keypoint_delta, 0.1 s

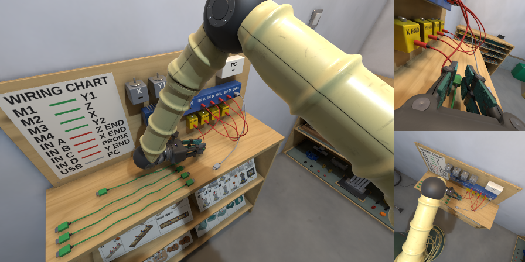R 12 530 533, 79 31 53, 56 0 -83, 19. Camera 1387, 0 64 77, 100 -1 0

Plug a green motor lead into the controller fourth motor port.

R509470490495509497477508530
